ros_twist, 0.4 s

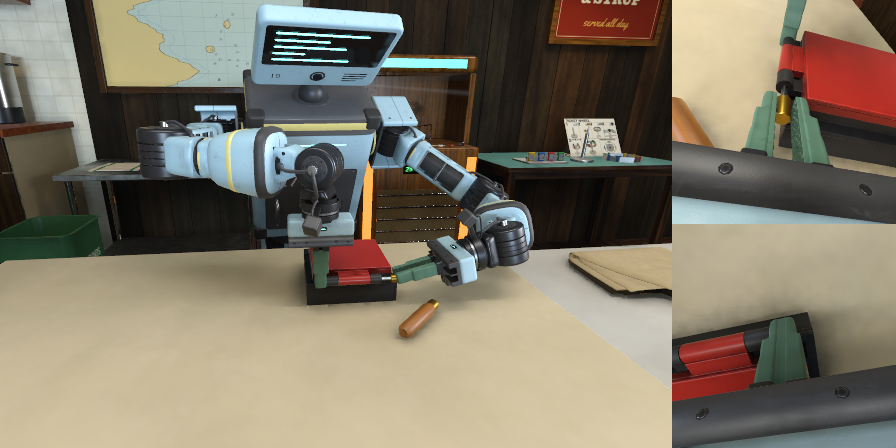R 560 -62 58, 0 0 -100, -11 -99 1, 0. L 574 88 61, -10 -96 -25, -99 11 0, 15. Base. Camera 1166 -177 373, -92 22 -32, 23 97 0

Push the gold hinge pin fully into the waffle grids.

right_twist: {linear: {x: 0.000, y: 0.000, z: 0.000}, angular: {x: 0.00, y: 0.00, z: 0.00}}
right_gripper: {position: 0.000}
left_twist: {linear: {x: -0.004, y: -0.014, z: -0.001}, angular: {x: 0.00, y: 0.00, z: 0.00}}
left_gripper: {position: 0.000}
cmd_vel: {linear: {x: 0.000, y: 0.000}, angular: {z: 0.000}}
